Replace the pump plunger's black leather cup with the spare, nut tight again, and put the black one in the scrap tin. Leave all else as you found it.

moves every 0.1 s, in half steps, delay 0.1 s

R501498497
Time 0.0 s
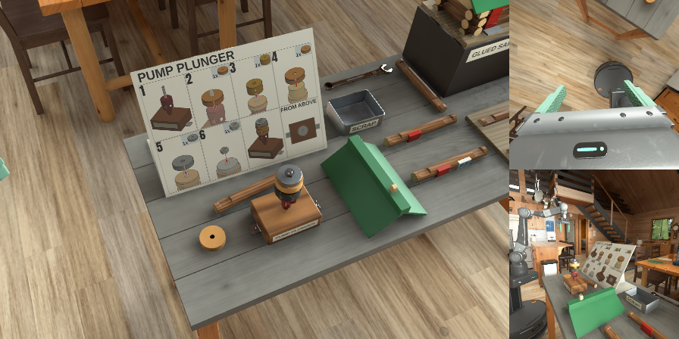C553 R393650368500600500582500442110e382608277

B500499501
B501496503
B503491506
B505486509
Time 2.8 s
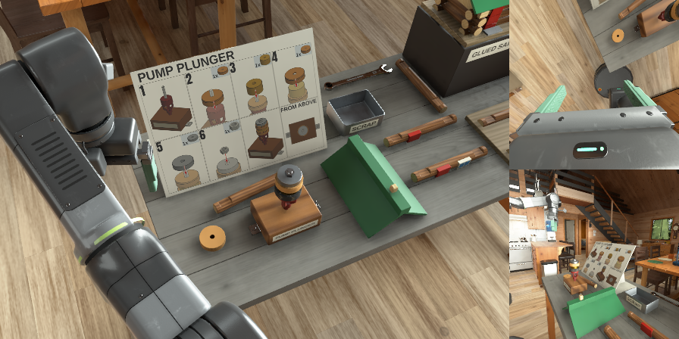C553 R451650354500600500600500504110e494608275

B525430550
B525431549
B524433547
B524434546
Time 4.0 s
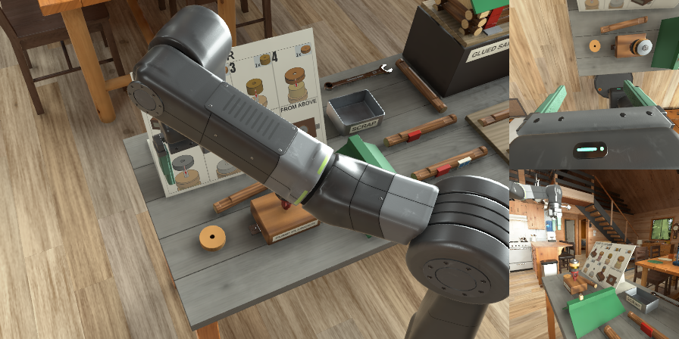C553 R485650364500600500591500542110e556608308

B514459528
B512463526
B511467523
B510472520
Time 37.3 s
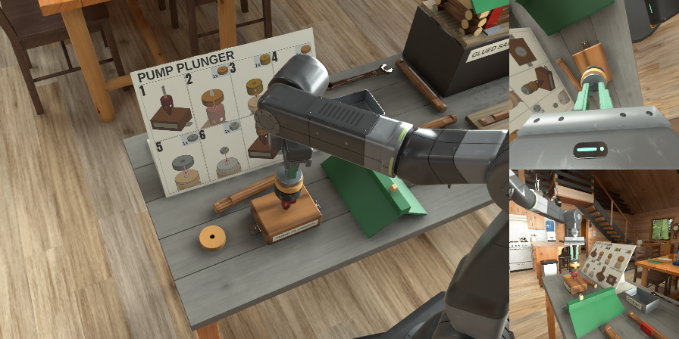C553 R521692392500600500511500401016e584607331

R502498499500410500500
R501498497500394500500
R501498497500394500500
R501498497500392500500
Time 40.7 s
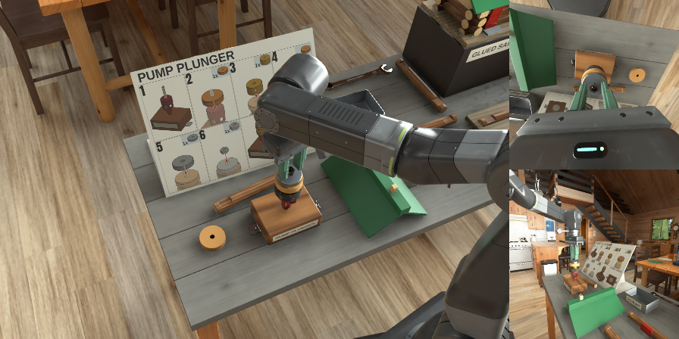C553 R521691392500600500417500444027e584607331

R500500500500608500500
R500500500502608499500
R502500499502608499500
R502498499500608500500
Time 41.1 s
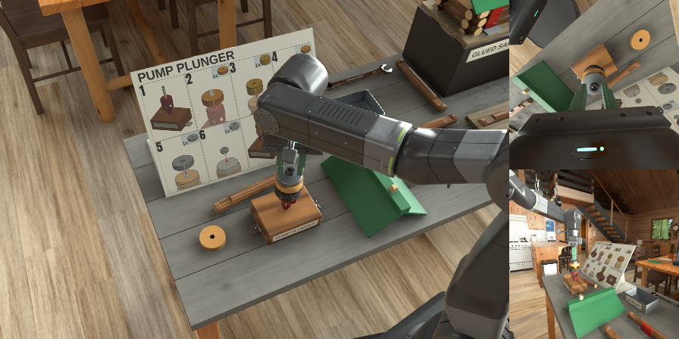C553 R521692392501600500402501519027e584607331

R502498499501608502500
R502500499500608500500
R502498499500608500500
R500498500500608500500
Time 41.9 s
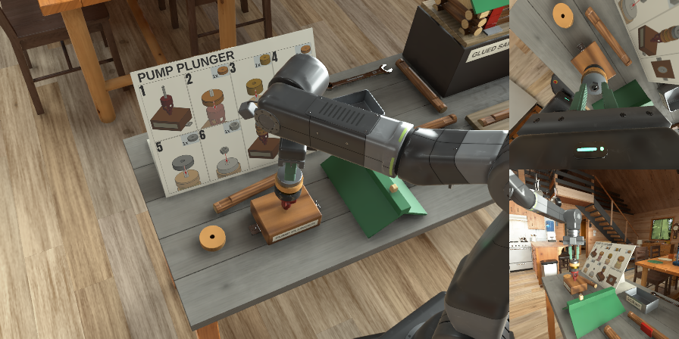C553 R521692392500600500523500597027e584606331

R500500500500606500500
R502498499500608500500
R502498499500608500500
R502498499500608500500
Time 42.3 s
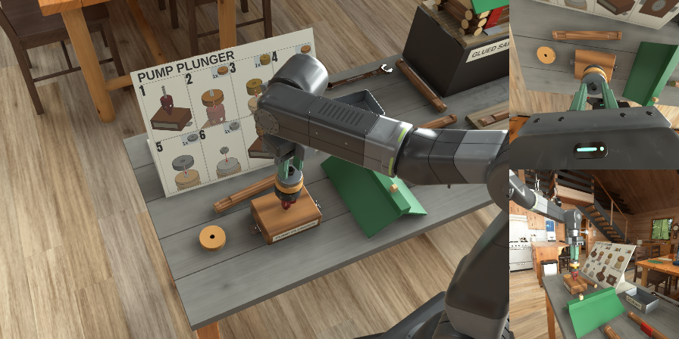C553 R521692392500600500586500551027e584607331

R502500499500608500500
R502500499500608500500
R502500499501608502500
R500500500501608502500
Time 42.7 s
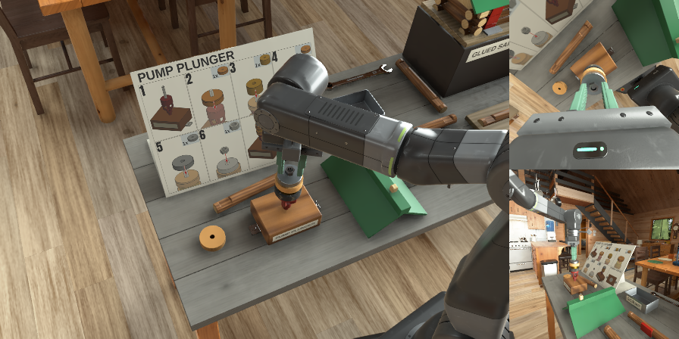C553 R521692392500600500596499473027e584607331

R502498499500608500500
R502498499500608500500
R502498499500608500500
R502500499500600500500
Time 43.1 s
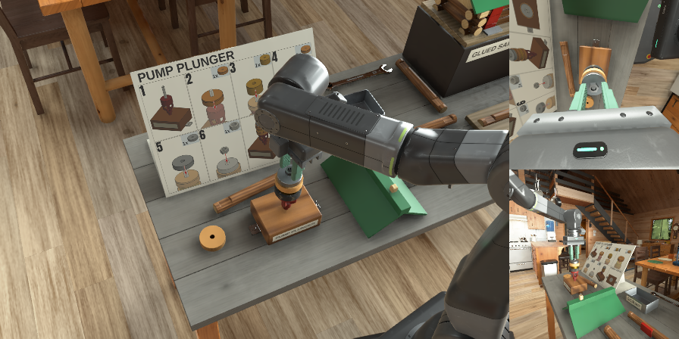C553 R521692392500600500547500412027e584606331

R500500500500564500500
hold
hold
R502498499500500500473
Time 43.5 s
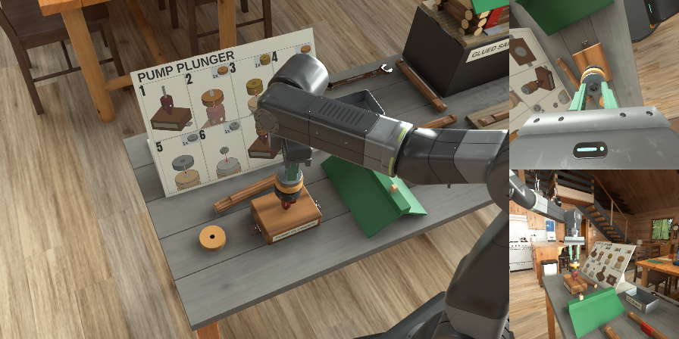C553 R521692392500600500511500401027e584607331

hold
hold
hold
R502500499
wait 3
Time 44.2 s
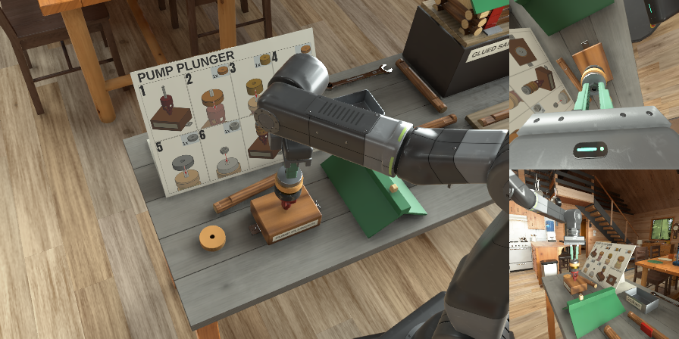C553 R521691392500600500511500401016e584606331

R502500499500454500500
R502500499500410500500
R502500499500394500500
R502500499500392500500
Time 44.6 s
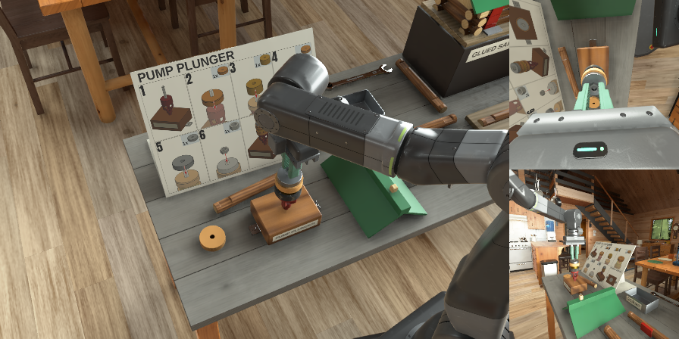C553 R521691393500600500551500414016e584606331

R502500499500392500500
R502500499500392500500
R504500498500392500500
R504500498500392500500
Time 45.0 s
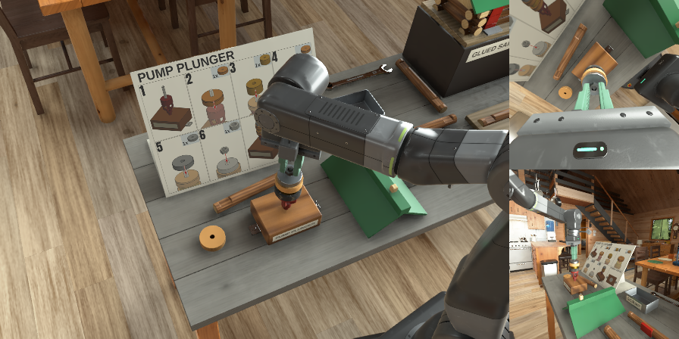C553 R521691393500600500597500477016e584606331

R504500498500392500500
R504500498499392498500
R504500498499392498500
R504500498500392500500
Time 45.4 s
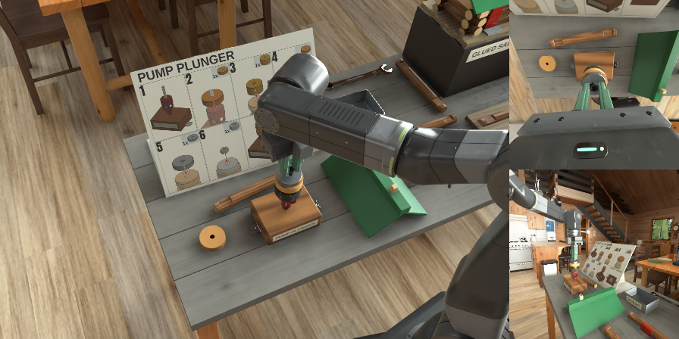C553 R520691393500600500584500554016e584606331

R504500498500392500500
R504500498499392498500
R504500498499392498500
R504500498500392500500
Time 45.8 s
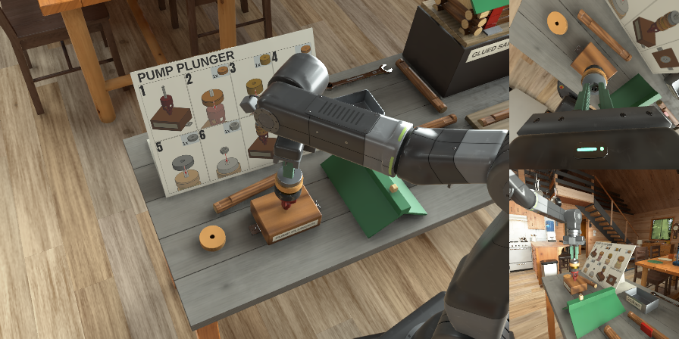C553 R520691392500600500519500598016e584606331

R504500498500392500500
R504500498500392500500
R504500498500392500500
R504500498500392500500
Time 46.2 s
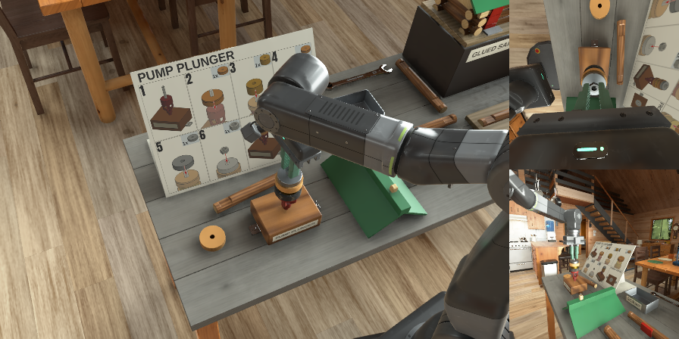C553 R520691392500600500442500582016e584606331

R504500498500392500500
R504500498500394500500
R504500498500394500500
R502500499500392500500
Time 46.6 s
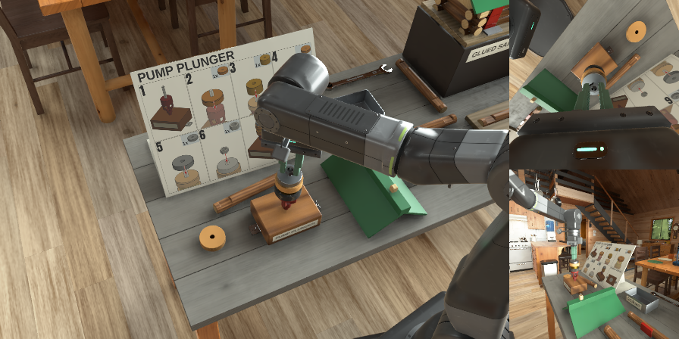C553 R520691392500600500401500515016e584606331

R502500499500392500500
R502500499500398500515
R502500499500436500511
hold
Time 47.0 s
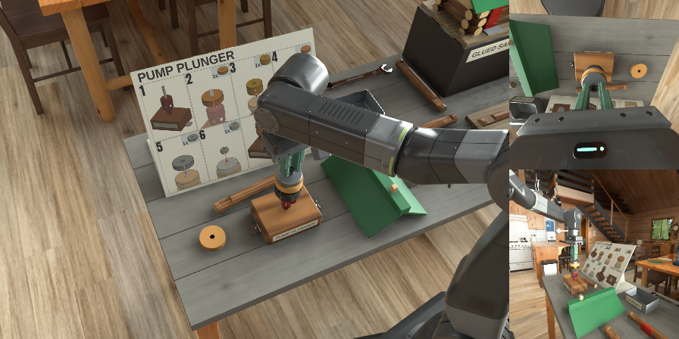C553 R521691392500600500417500444016e584606331

R502500499500496500500
hold
hold
hold
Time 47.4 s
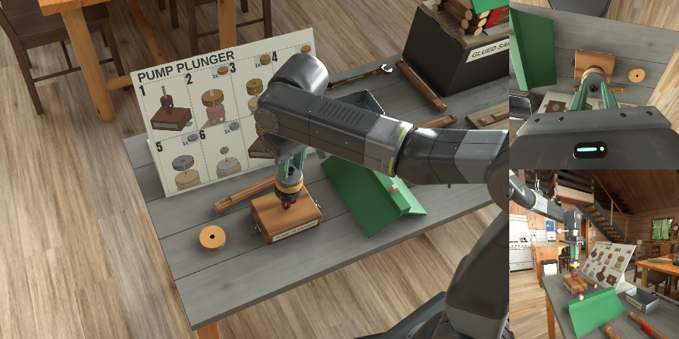C553 R521691392500600500420500440027e584607331

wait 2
R502500499500546500500
R502500499500590500500
R502498499500606500500
R502498499500608500500
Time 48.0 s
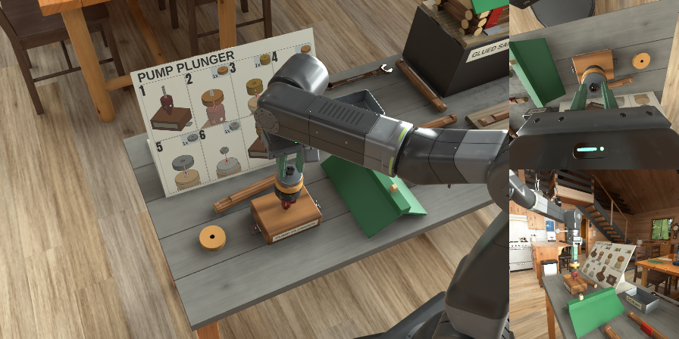C553 R521691392500600500402500479027e584607331

R502498499500608500500
R500500500502608499500
R500500500502608499500
R502500499500608500500
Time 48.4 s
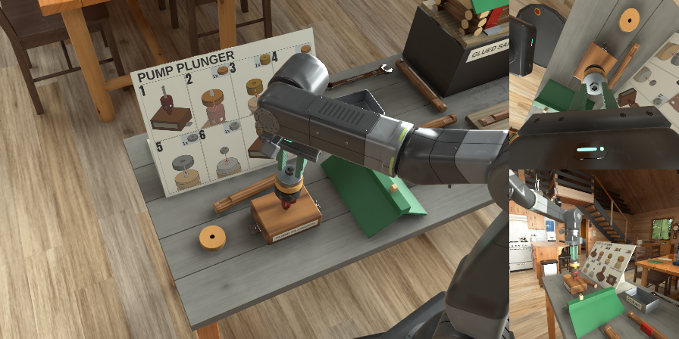C553 R521691392500600500417500556027e584606331

R502498499500608500500
R502498499500608500500
R502500499500608500500
R502500499500608500500
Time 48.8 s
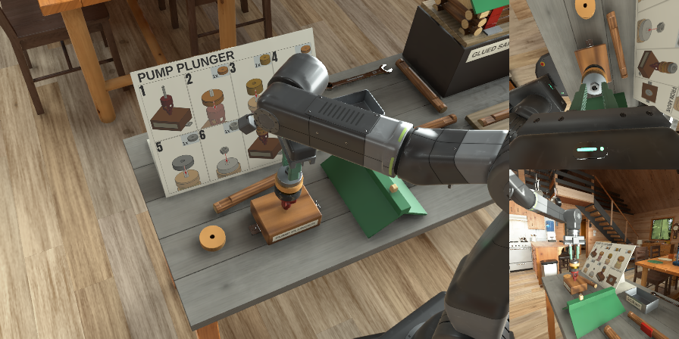C553 R521691392500600500483500599027e584606331

R500500500500608500500
R500500500500608500500
R502498499500608500500
R502498499500608500500
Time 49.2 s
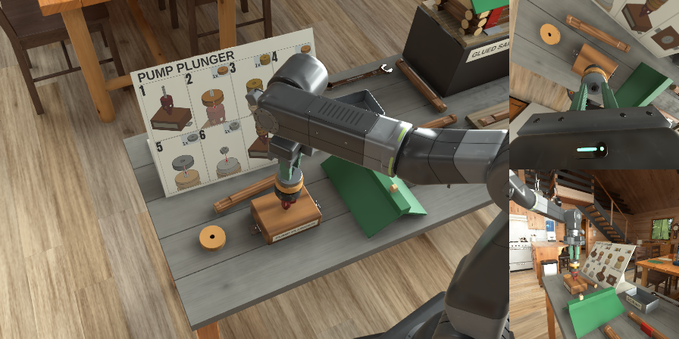C553 R521691392500600500559500581027e584607331

R502498499500608500500
R502500499500608500500
R502500499500608500500
R502500499500608500500
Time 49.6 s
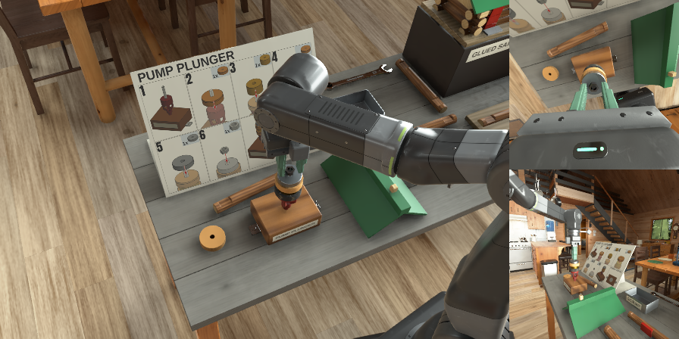C553 R521691392500600500599500513027e584607331

R500500500500608500500
R500498500502608499500
R502498499502608499500
R502498499501606502500
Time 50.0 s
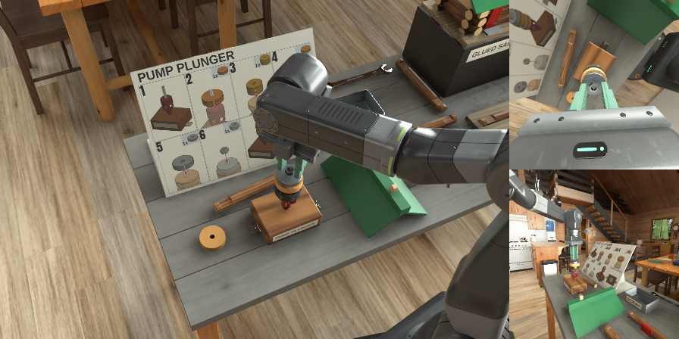C553 R521691392501600500578499437027e584607331

R502500499501608502500
R502500499500600500500
R502500499500562500500
R500498500500524500500
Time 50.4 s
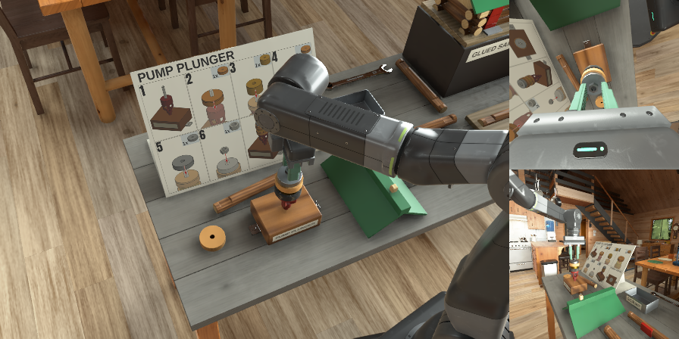C553 R521691392500600500515500401027e584606331

R502498499
R502500499500500500473
hold
hold
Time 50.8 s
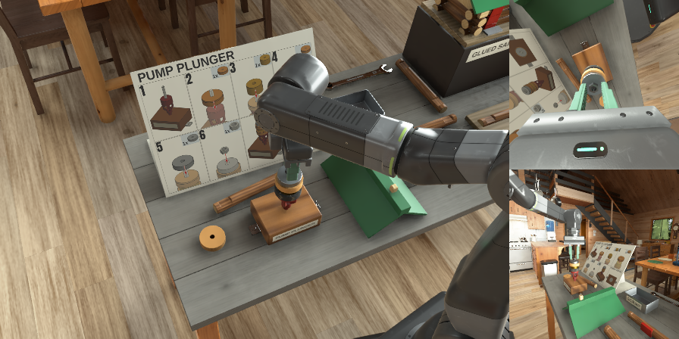C553 R521691392500600500511500401027e584606331

hold
hold
hold
R502498499500458500500
R502498499500418500500
